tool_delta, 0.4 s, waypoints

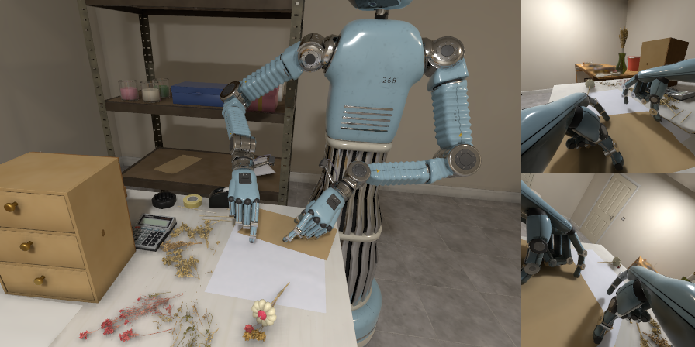R -11 466 652, 0 100 -4, 11 -4 -99, 47, tips 16 40 127, 16 138 127, 7 69 81, -9 63 72, -20 61 62. L 109 479 668, -59 76 26, 41 1 91, 48, tips 17 -39 127, 17 -138 127, 7 -69 81, -9 -62 71, -21 -60 63. Camera 493, 1 42 91, 100 -3 0

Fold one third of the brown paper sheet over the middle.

R502502510500500500501t500499500i500499500m500500500r499500499l501500500 L496500505500499500501t500500500i500500500m500500500r500500500l500500498
